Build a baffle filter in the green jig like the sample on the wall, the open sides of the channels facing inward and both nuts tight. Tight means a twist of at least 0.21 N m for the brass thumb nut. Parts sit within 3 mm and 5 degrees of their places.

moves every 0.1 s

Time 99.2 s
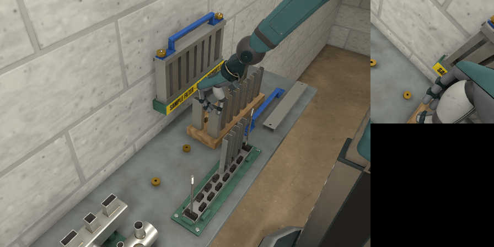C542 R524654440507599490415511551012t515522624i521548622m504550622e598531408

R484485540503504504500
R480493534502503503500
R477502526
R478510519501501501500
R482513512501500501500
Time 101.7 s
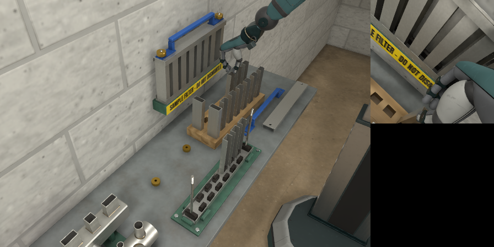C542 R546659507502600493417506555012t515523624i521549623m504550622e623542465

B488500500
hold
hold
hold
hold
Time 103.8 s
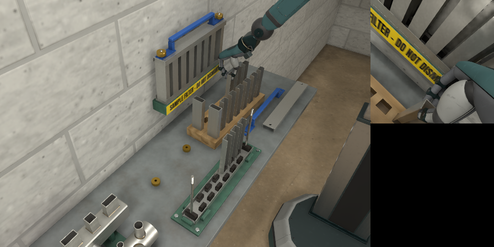C542 R546670512503600494417506555003t515528625i521547621m505545619e620550471

Rt500507500i499497498m500496496
Rt501510499m500498497
Rt501511499i500498498m500498497
Rt501512498m500497496
Rt502515496
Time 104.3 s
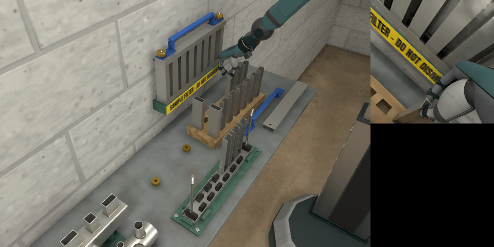C542 R546670512503600494417506555000t514532626i520546620m505544616e620550471

Rt502518494
Rt502519494
Rt502519493i500496498
hold
R500498500
R501492500
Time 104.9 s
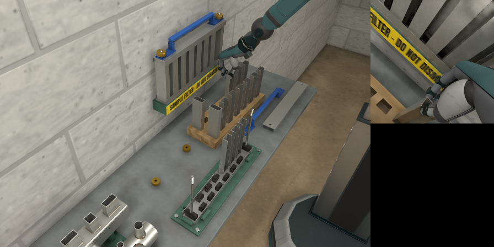C542 R546670512503600494417506555000t515535625i521548620m504545616e620550471

R501484500499500499500
R503477498497500496500
R505472497495501493500
R506469496495501492500
R505468496495500492500
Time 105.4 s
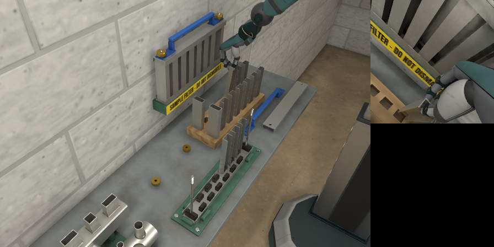C542 R548659510511599489418516556000t515535625i521548620m504545615e624544469

R504471496496500493500
R503476497497500495500
R502479499498500497500
R502477499
R506470497
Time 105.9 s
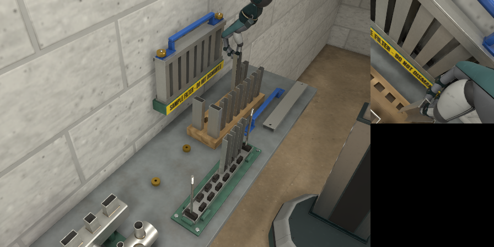C542 R550645509519597484420524555000t515535625i521548620m504545616e628539466

R510463494
R515456491
R517453488
R519457483
R521465477499500500500
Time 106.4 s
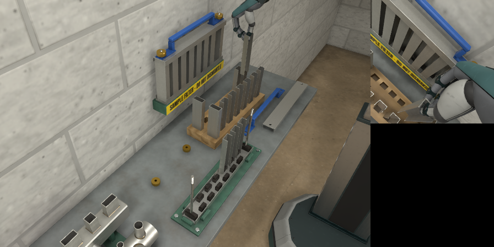C542 R557624504518597484420524555000t515535625i521548620m504545616e641527458

R523475470
R525484464498500500500
R526493461498499501500
R525498461
R521501468
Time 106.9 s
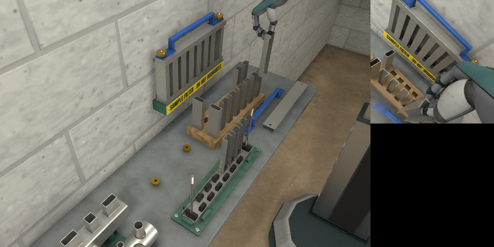C542 R570617486516597483419523554000t515535625i521548620m504545616e657518447

R516501476498500500500
R508501487
R502500494
hold
hold
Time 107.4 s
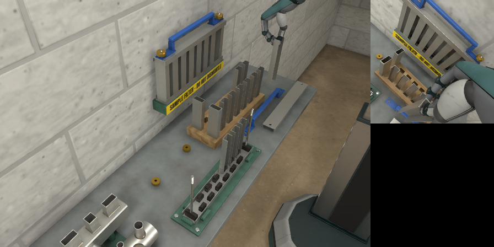C542 R574617479516597481419524553000t515535625i521548620m504545616e662517444

R500500500
B506500500
B517500500
B530500500
B542500499
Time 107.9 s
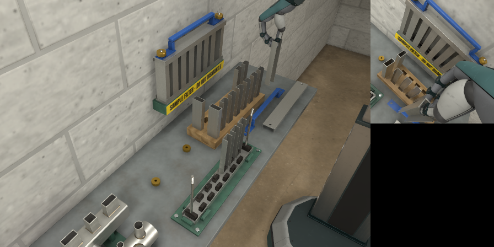C542 R572617476516597481419524553000t515535625i521548620m504545615e658517439

B552500499
B559500499
B564500499
B567500499
B567500499
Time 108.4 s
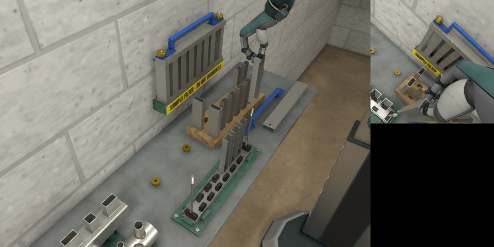C542 R555617453516597481419524553000t515535625i521548620m504545615e640517414

B565500499
B560500499
B552500500
R501499501 B542500500
B531500500
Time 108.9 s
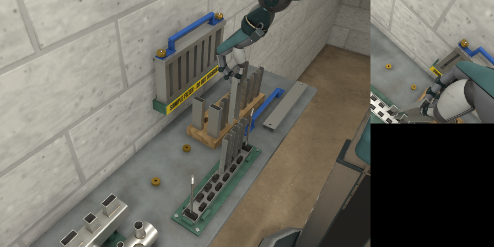C542 R535617426516597481419524554000t515535625i521548620m504545616e622517390

B519500500
hold
hold
hold
hold
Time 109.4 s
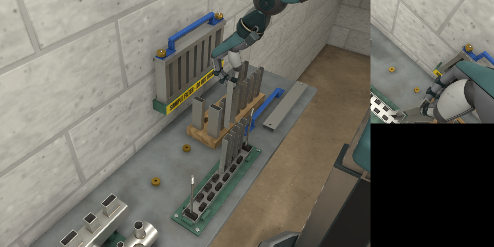C542 R533617423516597481419524554000t515535625i521548620m504545615e619517387

hold
hold
hold
R495505493500497501500
R490513484501494501500
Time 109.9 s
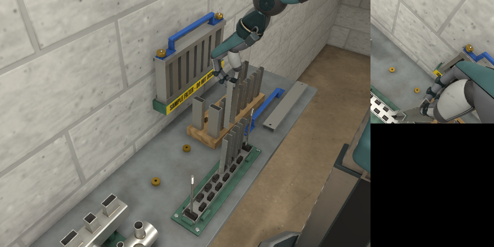C542 R532618422516597482418523553000t515535625i521548620m504545615e619517387

R487525479501493501500
R487535479501493501500
R490544484501494501500
R494550490
R498553495500499501500
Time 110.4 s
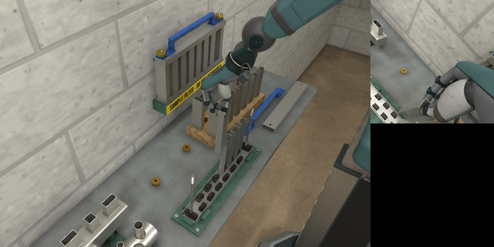C542 R527634414517597485413522544000t515535625i521548620m504545615e607521389

R499550498
R500542499
R501533500
R501526500
R501522500
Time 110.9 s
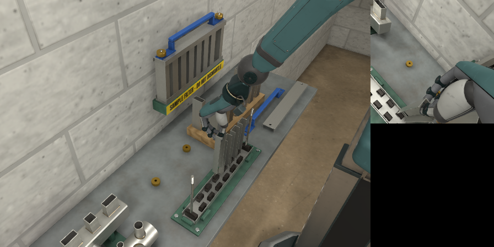C542 R526656413516598485413521544000t515535625i521548620m504545615e593528394

R500514500
hold
hold
hold
hold
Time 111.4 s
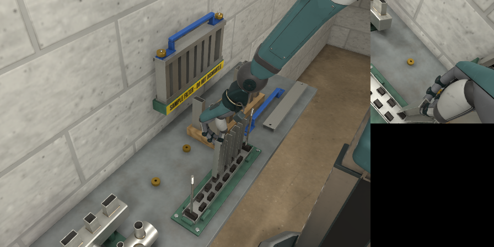C542 R527661413516598485413521544000t515535625i521548620m504545615e590530395

hold
R500500500
R501501500
R501503500
R500505500
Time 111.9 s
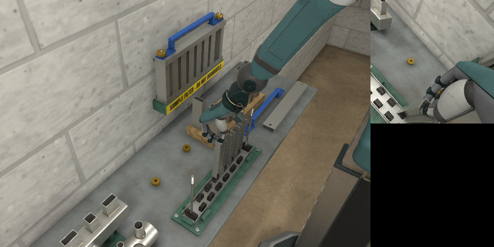C542 R527662413516598485413521544000t515535625i521548620m504545615e590531395

R500505500
R500505500
R500504500
R500504500
R500505500
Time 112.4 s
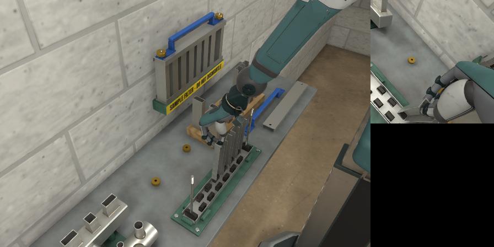C542 R527665413516598485413521544000t515535625i521548620m504545615e588532396

R500505500
R500505500
R500505500
R500505500
R500505500
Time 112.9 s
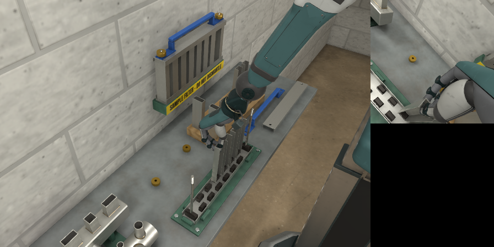C542 R527668413516598485413521544000t515535625i521548620m504545615e586534397

R501505500
R501504500
hold
R500501500
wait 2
Rt500493500i500503502m499504504
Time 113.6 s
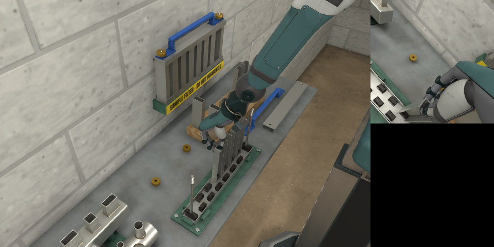C542 R527669413516598485413521544000t515535625i521547620m504545615e585535397

Rt502493500m499506505
R500500500t503493500m498508505
R500500500t501491500i501501501m499505504
Rt499492500m500501502
Rt498495500i500499500m500498500
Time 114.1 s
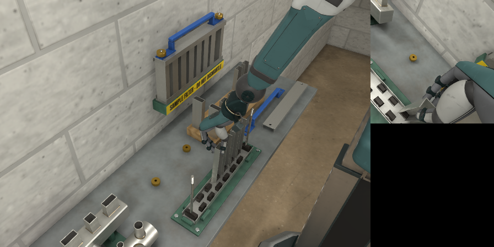C542 R527669413516598485413521544013t517524625i522551623m503553622e585535397

Rt498498500
hold
Rt499500500
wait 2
R500491500
R500482501
